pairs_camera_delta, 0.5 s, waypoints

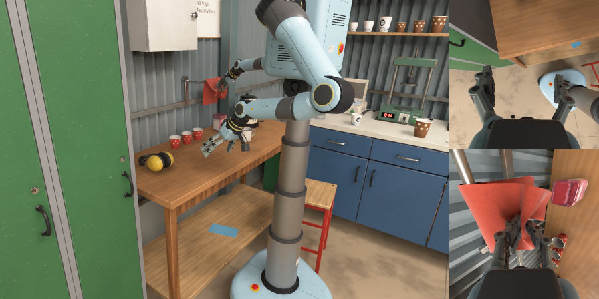R -37 -403 2003, -60 48 64, 54 83 -13, 7. L -34 10 1186, -48 65 59, 74 -5 67, 104. Camera 1449, 2 -93 -36

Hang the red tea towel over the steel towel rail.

R: position x=+1 y=+0 z=+0 grip=+40 | L: position x=+0 y=+0 z=+0
